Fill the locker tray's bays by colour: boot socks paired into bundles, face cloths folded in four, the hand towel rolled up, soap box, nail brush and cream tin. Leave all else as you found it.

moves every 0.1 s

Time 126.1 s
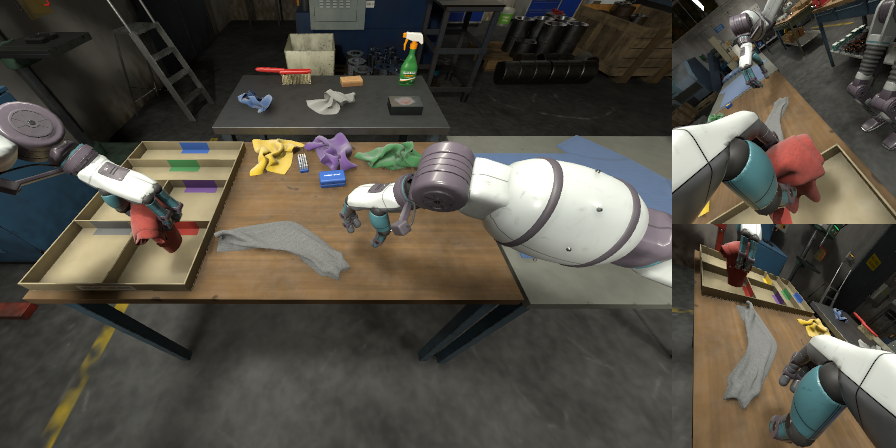C550 R514620342500600500428500570047t521524653i530592654m506592655e641578286 L390617349501600501400501501024t521464653i530420655m506419655e330547248 E500550

R468507495 L461511499
R475506497 L472510499
R481505498 L481510498i500500499
R489506498 L491513498t500499500i500500499
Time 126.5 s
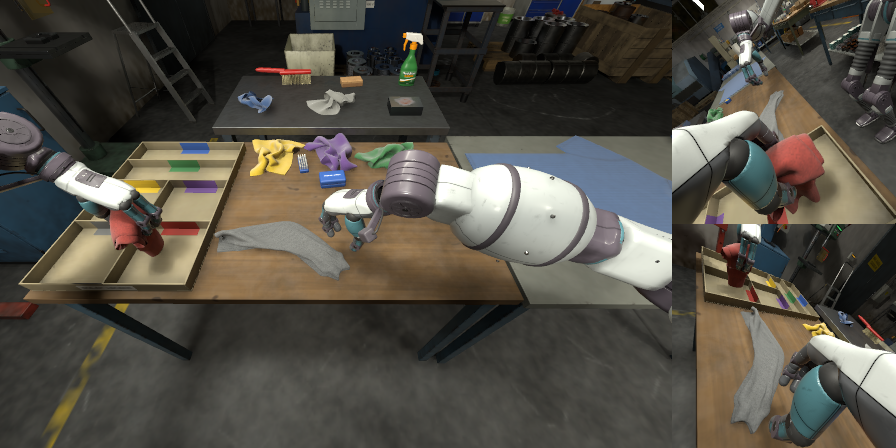C550 R503623341500600500428500570047t521524653i530592654m506592655e632584292 L377622348500600500400500501024t521464653i530420654m506419655e330547246 E500550

R494506497 L498515498i499500500
R497506497 L502519499i500500501
R498506497 L502522500500500500500
R498505498 L501524499m499500500
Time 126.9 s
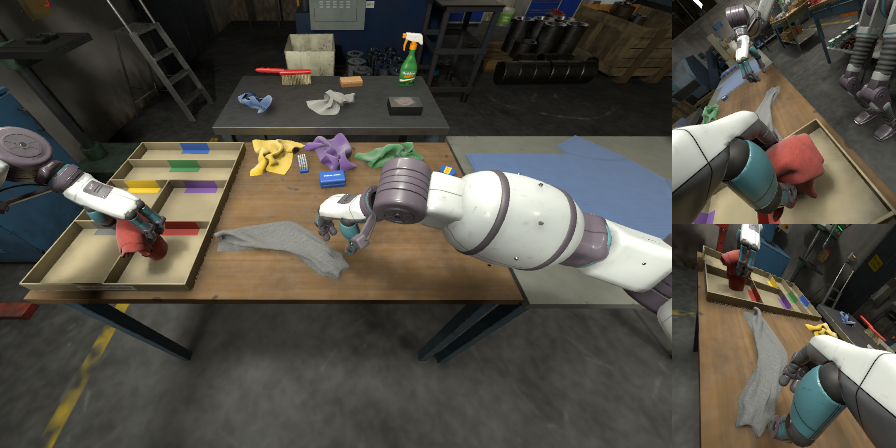C550 R501625340500600500428500570047t521524653i530592654m506592655e630586293 L377629348500600500400500501025t521464653i530419655m506419655e330549247 E500550

R498503499 L501522499
R499501499 L501520499500500498500
R500501499 L502517500500500497500i500501499
L504516500500500495500e501502504
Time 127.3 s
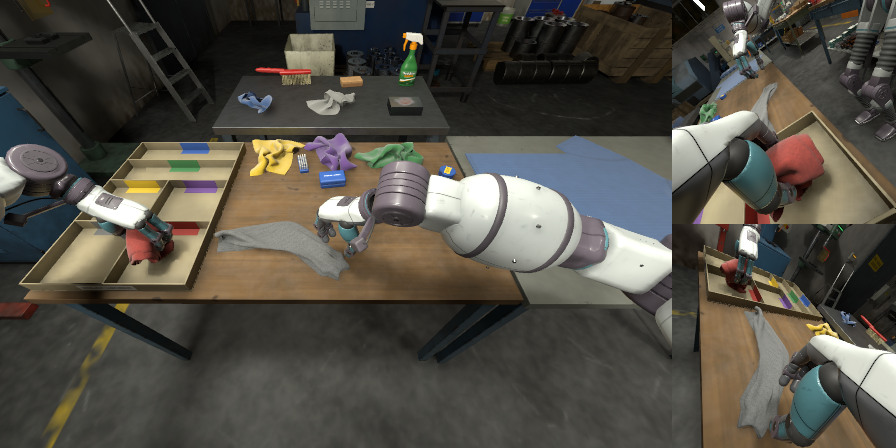C550 R500626339500600500428500570047t521524653i530592654m506592655e630586292 L377637348502600500400502501025t521464653i530419655m505419655e331552248 E500550

L506515499500500494500i500501499
L507512500500500494500
L507510499500500494500i500501500m501501500
L507508499500500495500
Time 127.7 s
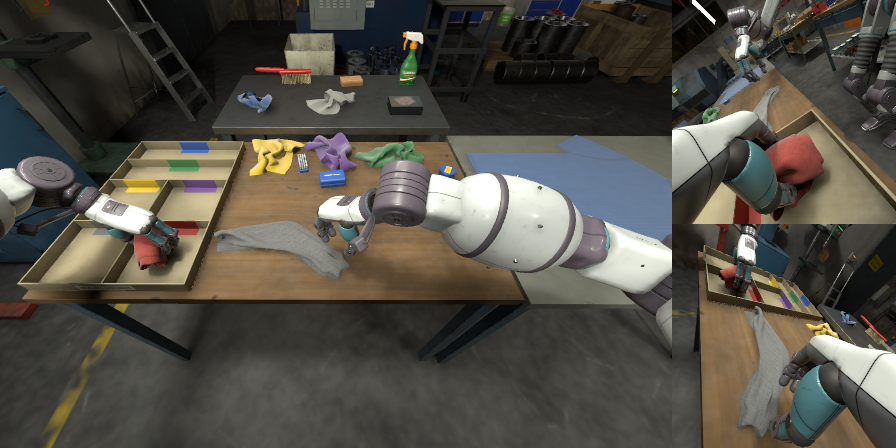C550 R500625339500600500428500570047t521524653i530592654m506592655e630586292 L380642347511599500401511501024t521464653i530420654m506419655e331552250 E500550

L505506500501500496500
Lm500500499
L501501500
hold
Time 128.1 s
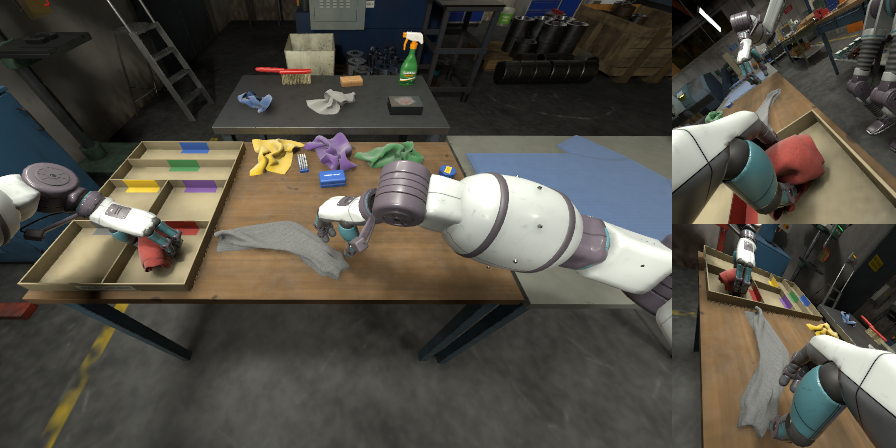C550 R500626339500600500428500570047t521524653i530592654m506592655e630586292 L382644347514599500401514501024t521464653i530420654m506420654e331553250 E500550

hold
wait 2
L500503500t500502500i500498500m500498500
L500505500
Lt500506500i499494500m500495500
